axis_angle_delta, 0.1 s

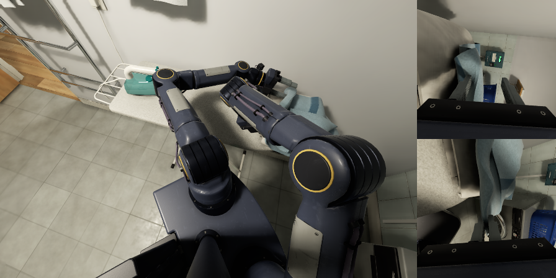R 324 219 1037, 46 -46 -76, 54 -53 65, 7. L 537 348 1027, 69 -70 -18, 13 -12 98, 60. Camera 1 59 1585, 20 39 -90, 89 -46 0

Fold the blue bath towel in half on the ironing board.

right position: 0.0 0.0 -0.2; rotation: -0.43 -0.91 0.00 0.8; gripper: 0.6
left position: 0.4 0.2 -0.3; rotation: 0.86 -0.36 0.37 0.2
